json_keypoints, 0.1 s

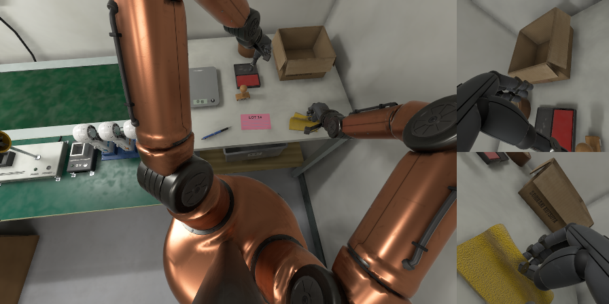R 552 43 852, 13 12 -98, 76 63 18, 0, tips 14 36 102, 18 50 105, 3 49 105, -11 44 103. L 512 294 1014, 0 0 -100, -100 0 0, 81, tips 13 10 103, 18 -89 104, 3 -89 105, -11 -90 102. Camera 24 35 1528, 28 23 -93, 63 -77 0
{"right": {"points": [535.9, 28.3, 970.0, 543.8, 36.1, 850.1, 559.3, 48.9, 853.6], "thumb": [14.1, 36.3, 102.1], "index": [17.6, 50.0, 105.5], "middle": [3.1, 48.7, 105.0], "ring": [-10.7, 43.9, 102.5]}, "left": {"points": [512.3, 294.5, 1134.4, 461.9, 294.4, 1014.4, 562.5, 294.5, 1014.3], "thumb": [12.6, 10.3, 103.3], "index": [17.8, -89.0, 104.3], "middle": [3.4, -89.5, 105.3], "ring": [-10.6, -90.1, 102.1]}}

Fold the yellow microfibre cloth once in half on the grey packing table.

{"right": {"points": [533.7, 26.4, 970.1, 542.5, 35.0, 850.3, 557.6, 47.6, 854.0], "thumb": [15.7, 52.9, 94.1], "index": [16.8, 34.8, 99.3], "middle": [4.1, 41.7, 102.0], "ring": [-10.7, 43.8, 102.5]}, "left": {"points": [512.4, 294.6, 1134.5, 462.1, 294.6, 1014.5, 562.7, 294.6, 1014.5]}}
